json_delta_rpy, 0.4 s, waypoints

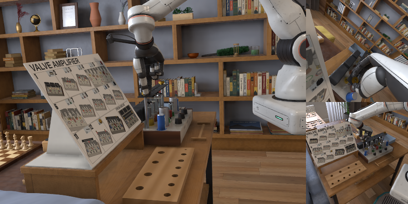R 608 -131 990, 0 0 -100, -21 -98 0, 14, tips 15 48 175, 35 83 178, 9 84 177, -14 61 79, -31 59 72. Base. Camera 699 1028 1178, -10 -98 -20, -99 12 -6

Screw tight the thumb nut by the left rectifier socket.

{"arm": {"position": {"x": 0.7, "y": -0.5, "z": 0.1}, "rotation": {"roll": 0.1, "pitch": 0.2, "yaw": -12.0}, "grip": 0.00, "thumb": {"thumb_x": 14.1, "thumb_y": 27.1, "thumb_z": -9.6}, "index": {"index_x": -3.2, "index_y": -12.9, "index_z": -5.1}, "middle": {"middle_x": -0.4, "middle_y": -13.0, "middle_z": -6.1}, "ring": {"ring_x": -0.2, "ring_y": -0.2, "ring_z": -0.3}, "little": {"little_x": 0.6, "little_y": 0.0, "little_z": 0.2}}}
